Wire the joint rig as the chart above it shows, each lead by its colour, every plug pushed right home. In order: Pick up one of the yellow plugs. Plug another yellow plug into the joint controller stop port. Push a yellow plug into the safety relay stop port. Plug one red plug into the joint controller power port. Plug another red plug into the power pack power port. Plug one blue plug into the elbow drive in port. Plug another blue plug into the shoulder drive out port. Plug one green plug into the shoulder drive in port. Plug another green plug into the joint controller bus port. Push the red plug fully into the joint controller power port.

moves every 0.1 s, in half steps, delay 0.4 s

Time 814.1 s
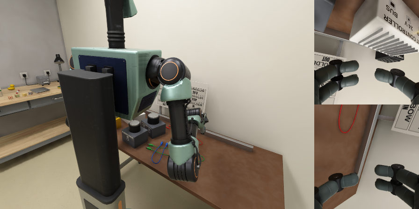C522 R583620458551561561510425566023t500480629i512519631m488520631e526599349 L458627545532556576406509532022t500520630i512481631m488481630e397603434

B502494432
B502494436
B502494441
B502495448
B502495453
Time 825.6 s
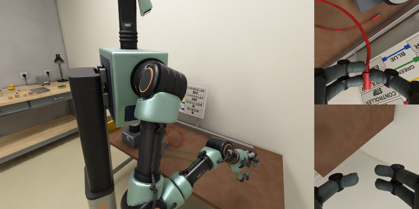C522 R603621372576561522546426548023t500480629i512519631m488520631e494599314 L523616515554569548469463588004t500512628i512491630m488490630e414589481

B450539523
B451537522
B451537522
B456534521
B461530518
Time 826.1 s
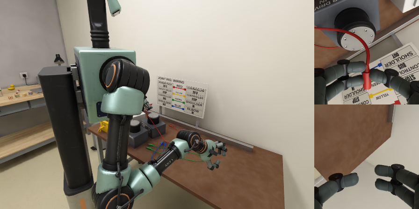C522 R574619388575561527542425552023t500480629i512519631m488520631e473598322 L485616525551569552462464585004t500512628i512491630m488490630e382589483

B469524514
B478517510
B488510506
hold
hold
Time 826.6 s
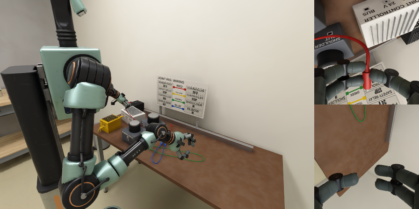C522 R543619402573560532538425555023t500480629i512519631m488520631e448599329 L444616532547569555456464582004t500512628i512491630m488490630e344589482

hold
hold
hold
hold
hold
